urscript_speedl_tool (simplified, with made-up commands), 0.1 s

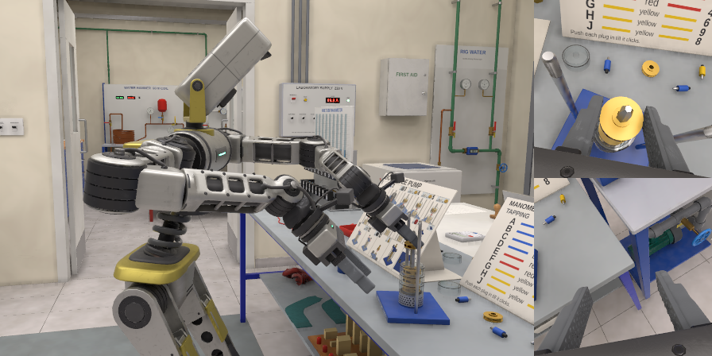R 176 289 818, 71 69 -8, -12 0 -99, 65. L 355 300 1114, 71 70 7, 10 0 -99, 41. Base. Camera 476, 0 13 99, 100 -1 0

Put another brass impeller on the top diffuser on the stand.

right: speedl(in_tool([0.000, 0.000, 0.000, 0.00, 0.00, 0.00]), a=5)
right: rq_move(104)
left: speedl(in_tool([-0.071, 0.005, 0.069, 0.00, 0.00, 0.00]), a=5)
left: rq_move(184)
set_base([0.000, 0.000, 0.00])
